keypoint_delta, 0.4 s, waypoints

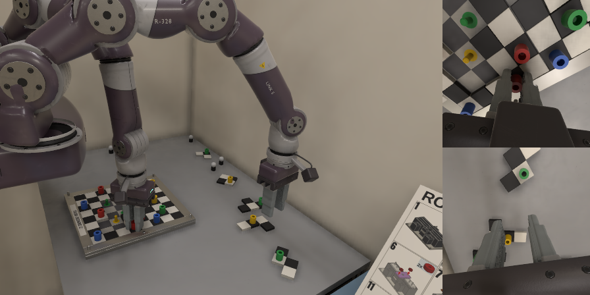R 155 417 641, 0 100 0, -72 0 -69, 34. L -188 503 659, 0 100 0, 98 0 -21, 16. Base. Camera 533, 3 39 92, 100 -7 0

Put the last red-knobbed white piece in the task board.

R500500500500500500500500500 L500500499510500499490500503 B500500500
